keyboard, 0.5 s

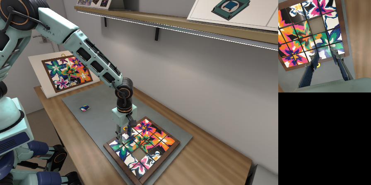R -39 548 419, 0 100 0, -72 0 -69, 48. Base. Camera 598, 3 56 83, 100 -6 0

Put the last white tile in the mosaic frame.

> z10
